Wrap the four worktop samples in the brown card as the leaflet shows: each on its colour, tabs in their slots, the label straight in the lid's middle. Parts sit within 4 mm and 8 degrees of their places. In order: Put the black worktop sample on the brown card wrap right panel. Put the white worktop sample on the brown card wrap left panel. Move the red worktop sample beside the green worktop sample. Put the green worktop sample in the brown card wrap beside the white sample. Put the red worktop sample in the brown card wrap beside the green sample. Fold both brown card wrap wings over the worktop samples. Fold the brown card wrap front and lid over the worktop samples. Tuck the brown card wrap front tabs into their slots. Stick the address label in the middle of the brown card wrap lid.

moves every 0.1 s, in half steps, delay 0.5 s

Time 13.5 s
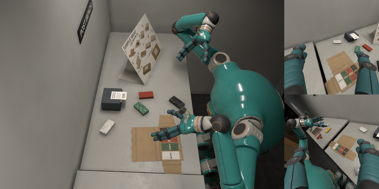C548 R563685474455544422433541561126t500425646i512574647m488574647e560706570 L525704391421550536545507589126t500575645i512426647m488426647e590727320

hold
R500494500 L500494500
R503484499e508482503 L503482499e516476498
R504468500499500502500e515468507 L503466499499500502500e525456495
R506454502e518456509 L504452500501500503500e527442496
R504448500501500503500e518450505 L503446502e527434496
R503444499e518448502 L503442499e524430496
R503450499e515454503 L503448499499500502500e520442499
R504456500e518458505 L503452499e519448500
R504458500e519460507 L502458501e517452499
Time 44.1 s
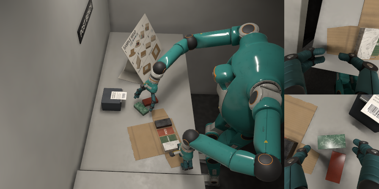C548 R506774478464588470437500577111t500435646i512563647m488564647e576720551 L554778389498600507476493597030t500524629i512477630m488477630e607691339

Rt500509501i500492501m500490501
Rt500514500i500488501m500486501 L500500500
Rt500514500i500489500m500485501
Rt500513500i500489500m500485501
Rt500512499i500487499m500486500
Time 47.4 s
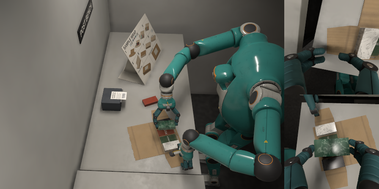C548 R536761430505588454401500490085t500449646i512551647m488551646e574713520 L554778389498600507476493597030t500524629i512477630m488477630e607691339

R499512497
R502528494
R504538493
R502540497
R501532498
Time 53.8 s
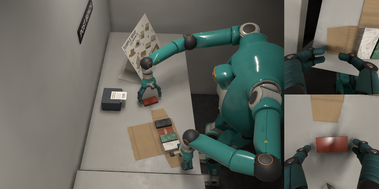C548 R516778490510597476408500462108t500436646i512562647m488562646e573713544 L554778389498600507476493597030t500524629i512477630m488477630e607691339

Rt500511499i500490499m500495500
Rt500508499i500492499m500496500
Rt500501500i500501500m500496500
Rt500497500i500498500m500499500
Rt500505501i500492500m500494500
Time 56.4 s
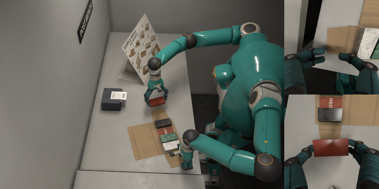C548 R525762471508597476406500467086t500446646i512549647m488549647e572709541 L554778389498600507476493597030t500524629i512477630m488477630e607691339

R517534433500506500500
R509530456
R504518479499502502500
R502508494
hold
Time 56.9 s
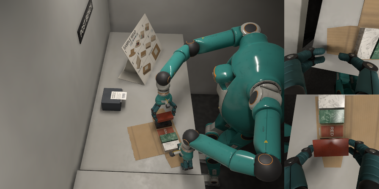C548 R534765445508597475404500472086t500446646i512549647m488549647e572709523 L554778389498600507476493597030t500524629i512477630m488477630e607691339

hold
hold
R500510496
R500522493
R500534493
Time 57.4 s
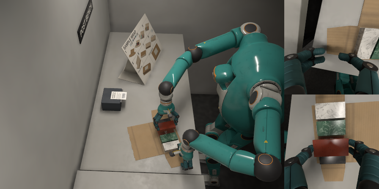C548 R536771437506597475403500475086t500446646i512549647m488549647e575711513 L554778389498600507476493597030t500524629i512477630m488477630e607691339

R499536497
R500528500
R500516500
R500506500
R500502500
hold
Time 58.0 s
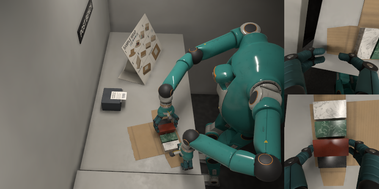C548 R536775436507597475403500475086t500446646i512549647m488549647e576713511 L554778389498600507476493597030t500524629i512477630m488477630e607691339

hold
R500500500t500504500i500497500m500497500
Rt500499500i500499500m500499500
Rt500498500i500502500m500502500
Rt500497500i500503500m500503500
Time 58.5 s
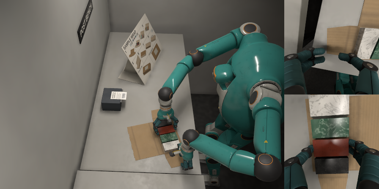C548 R536780436506597475403500475087t500446645i512549647m488549647e577715510 L554778389498600507476493597030t500524629i512477630m488477630e607691339

Rt500497500i500504500m500504500
Rt500493500i500508500m500508500
Ri500509500m500509500
hold
Rt500499500
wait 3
R500498500
R500492500
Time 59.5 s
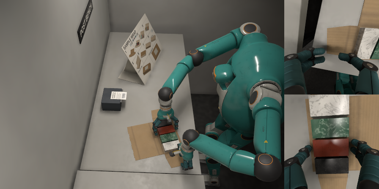C548 R536780436506597475403500475105t500438645i512559647m488559647e577715510 L554778389498600507476493597030t500524629i512477630m488477630e607691339

R500482500t500511500i500492500m500492500
R500470500t500514500i500488500m500489500
R491454496501506498500m500489500
R478432490502518497500i500488499m500489499
R466424486505528496500t500503500i500488493m500489494
R460430488505532496500t500503500i500488490m500488491
R463442495506536494500t500505497i500487485m500487485
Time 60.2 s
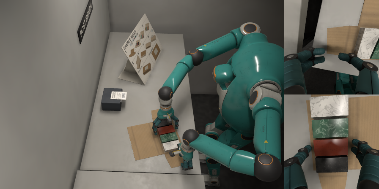C548 R536778436506597475403500475103t500439646i512559647m488559647e576714511 L554778389498600507476493597030t500524629i512477630m488477630e607691339

R466452504506538494500t500508493i500489489m500488488
R472460510505536496500t500509490i500489493m500489492
R475466517505536496500t500511487i500492498m500491497
R479474525505538496500t500511490m500495500
R486482529505538496500t500509493m500496500
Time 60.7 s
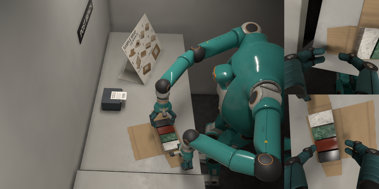C548 R530761433505597476400503493070t500452646i512539641m488540642e576703504 L554778389498600507476493597030t500524629i512477630m488477630e607691339

R489492538506538494500t500506497
R495500542506536494500t500505499i500499500
R500506545506536494500t500494504
R503512547505536496500t500503501e480522564
R507520552503538495500
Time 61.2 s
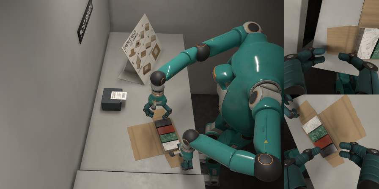C548 R522751437502598480404507528041t500467632i512525631m488525630e578694497 L554778389498600507476493597030t500524629i512477630m488477630e607691339

R510528554504538493500
R515536555506536494500
R519544552506536494500
R521548552504538493500
R523554553504538493500
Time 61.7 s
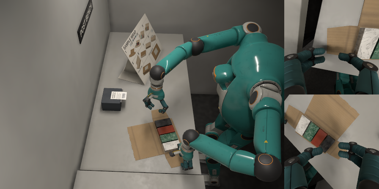C548 R521751448500599484420509559036t500470631i512523631m488523630e573697512 L554778389498600507476493597030t500524629i512477630m488477630e607691339

R525562550506536494500
R526566545506536494500
R522558536506530494500
R518544524505520496500
R511526512501512498500
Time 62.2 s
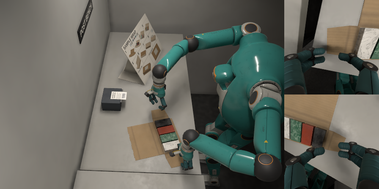C548 R525761463500599489446510584031t500475630i512523630m488523630e571705529 L554778389498600507476493597030t500524629i512477630m488477630e607691339

hold
R500502500
hold
hold
R502510497 L498516499
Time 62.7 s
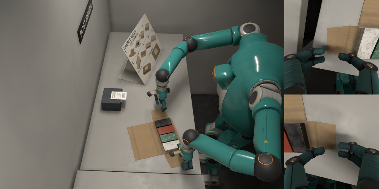C548 R531777474502600493473507596030t500475630i512523630m488523630e573714539 L554778389498600507476493597030t500524629i512477630m488477630e607691339

R502522494 L498530499
R502528494 L498532499
R500524496 L497524501
R501520498 L499520502
R500518500 L501518503
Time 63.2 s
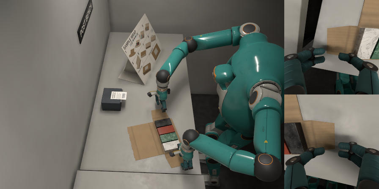C548 R532778474502600493475507597030t500475630i512523630m488523630e573715540 L554778389498600507476493597030t500524629i512477630m488477630e607691339

R500516500 L500516500
R501512498 L500512500
R502510494 L498510503
R503510488 L496508509
R504508483 L496508514i500499502m500499502
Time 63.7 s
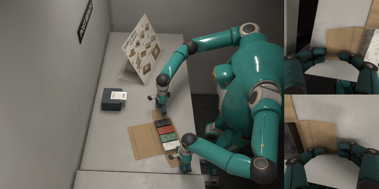C548 R532785473502600493475507597030t500475630i512523630m488523630e574718538 L553786389498600507476493597030t500524629i512477630m488477630e606697339

R505506482i500500502m500500502 L496506517t500500501
R503502488 L497500512
R504494491498500499500i500499501m500499501 L498494511i500500501m500500501
R503482492t500503498i500496499m500496499 L497482508t500498499i500503499m500503499
R502470494t500500499i500497499m500497499 L498470506t500500499i500503499m500503499
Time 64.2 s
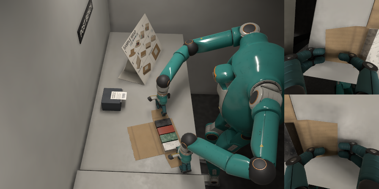C548 R532786472501600493475507597030t500476629i512523629m488523630e574718537 L553787390498600506475494597030t500524629i512477629m488477629e605699339

R504462491e498488499 L498462511i500504499m500505499
R505464484t500499501i500496499m500496499 L496464517t500501500i500505499m500505499
R506470480 L496470521
R506474475i500496499m500495499 L495474523i500506498m500506498
R507478474i500495498m500495498 L494478525i500507498m500507498
